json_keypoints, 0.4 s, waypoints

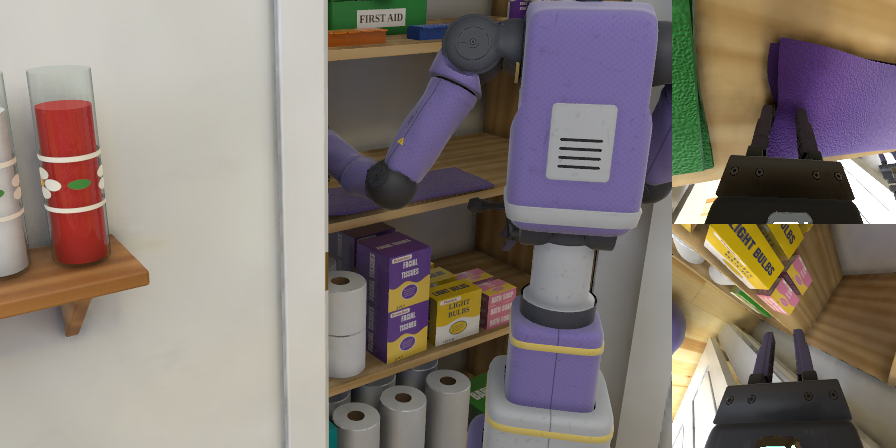R 360 82 787, 59 25 -77, 78 9 62, 21. L 190 470 900, 46 15 -88, 65 -73 22, 26. Camera -1143 120 1357, 92 20 -34, 22 -98 0
{"right": {"points": [289.6, 52.0, 879.4, 344.2, 80.4, 774.3, 376.4, 84.2, 800.2]}, "left": {"points": [135.2, 452.9, 1005.4, 205.3, 453.6, 905.3, 175.0, 487.3, 895.1]}}

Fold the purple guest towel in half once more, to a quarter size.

{"right": {"points": [289.8, 51.9, 879.5, 344.4, 80.3, 774.4, 376.5, 84.1, 800.3]}, "left": {"points": [131.8, 456.6, 1005.0, 199.1, 460.0, 904.5, 179.6, 481.6, 896.8]}}
